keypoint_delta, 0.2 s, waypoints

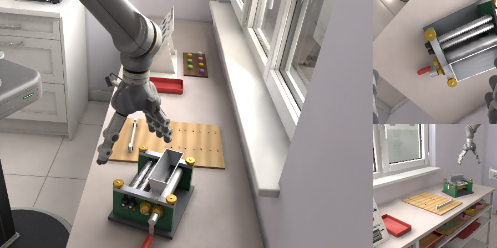R -75 566 770, 0 100 0, 70 0 71, 152, tips 0 -92 176, 30 90 178, 0 90 178, -30 90 178. Base. Camera 858, 6 54 84, 99 -10 0

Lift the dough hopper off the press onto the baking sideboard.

R511499517485500516513500484i500500500m500500500r500500500 B501500499
